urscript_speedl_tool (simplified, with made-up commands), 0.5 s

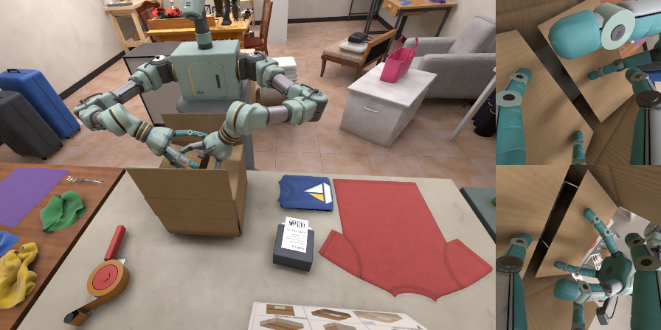R -210 481 525, 78 62 -6, 62 -78 -4, 142, tips 0 -82 147, 71 41 147, -71 41 147. L -187 517 523, -63 77 5, -77 -63 6, 142, tips 0 82 146, 71 -41 147, -71 -41 147. Base. Camera 1561, -5 71 70, 100 7 0

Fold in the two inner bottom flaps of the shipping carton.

right: speedl(in_tool([0.000, -0.019, 0.016, 0.07, -0.01, -0.01]), a=5)
right: rq_move(0)
right: set_thumb([0.000, -0.002, -0.001])
right: set_index([0.000, 0.000, 0.000])
right: set_middle([0.000, 0.000, 0.000])
left: speedl(in_tool([0.000, -0.019, 0.016, 0.09, 0.00, 0.00]), a=5)
left: rq_move(0)
left: set_thumb([0.000, 0.000, 0.000])
left: set_index([0.000, 0.000, 0.000])
left: set_middle([0.000, 0.000, 0.000])
set_base([0.000, 0.000, 0.000])
